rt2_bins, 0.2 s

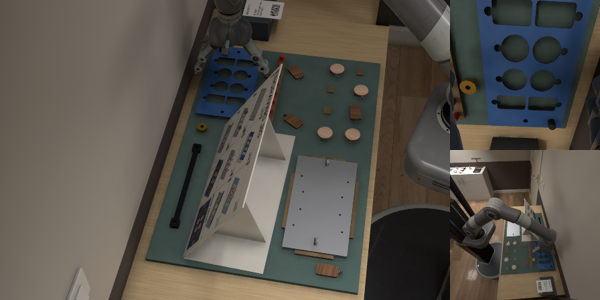R 691 4 94, 0 0 -100, 96 28 0, 152, tips 0 -92 176, 30 90 178, 0 90 178, -30 90 178. Base. Camera 3 1221 1487, 32 -53 -78, -88 -47 -4

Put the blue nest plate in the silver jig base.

0 135 120 113 128 128 128 0 128 128 128 128 128 128 128 128 128 128 128 128 128 128 128
